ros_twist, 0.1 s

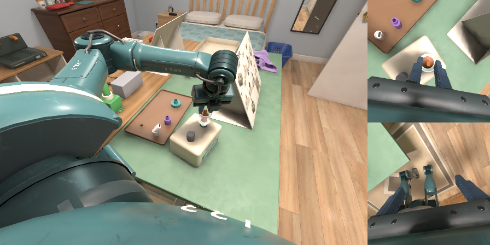R 303 -179 317, 0 0 -100, 0 -100 0, 110. L 447 296 168, 24 31 -92, 78 -62 -1, 25. Base. Head 44 45. Camera 88 56 535, 51 49 -71, 69 -72 0

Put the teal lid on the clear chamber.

right_twist: {linear: {x: 0.000, y: 0.000, z: 0.000}, angular: {x: 0.00, y: 0.00, z: 0.00}}
right_gripper: {position: 0.110}
left_twist: {linear: {x: 0.000, y: 0.000, z: 0.000}, angular: {x: 0.00, y: 0.00, z: 0.00}}
left_gripper: {position: 0.027}
cmd_vel: {linear: {x: 0.000, y: 0.000}, angular: {z: 0.00}}
head: {pan: 0.00, tilt: 0.00}
